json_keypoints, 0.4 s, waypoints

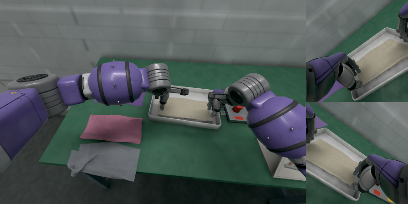R 523 -154 76, -12 0 -99, 99 4 -12, 22, tips 15 28 124, 24 65 125, 6 66 125, -10 40 66. L 514 53 78, -12 -1 -99, -99 -4 12, 22, tips 15 -28 125, 24 -66 126, 6 -66 125, -10 -40 66. Base. Head 12 50. Camera 140 16 540, 63 13 -77, 21 -98 0
{"right": {"points": [537.5, -153.8, 194.9, 502.5, -154.7, 78.3, 544.0, -153.0, 73.3], "thumb": [14.9, 28.4, 124.2], "index": [23.9, 65.0, 125.0], "middle": [6.4, 65.6, 125.2], "ring": [-9.9, 40.4, 66.0]}, "left": {"points": [528.9, 54.0, 197.3, 493.2, 52.3, 80.8, 535.3, 54.1, 75.6], "thumb": [15.2, -28.1, 124.6], "index": [23.8, -65.5, 125.6], "middle": [6.0, -65.5, 125.0], "ring": [-10.1, -40.1, 65.8]}, "base": [0.0, 0.0, 0.000], "head": [0.209, 0.874]}

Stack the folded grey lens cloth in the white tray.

{"right": {"points": [536.9, -153.8, 195.7, 501.9, -154.6, 79.0, 543.6, -153.0, 74.1], "thumb": [15.2, 27.8, 124.9], "index": [23.9, 65.5, 125.4], "middle": [6.5, 65.5, 124.7], "ring": [-10.0, 40.4, 66.1]}, "left": {"points": [529.3, 53.9, 196.9, 493.6, 52.3, 80.4, 535.7, 54.1, 75.3], "thumb": [15.4, -27.5, 124.0], "index": [23.5, -65.6, 125.7], "middle": [6.2, -65.9, 125.3], "ring": [-10.1, -40.1, 65.7]}, "base": [-8.9, 10.9, 0.008]}
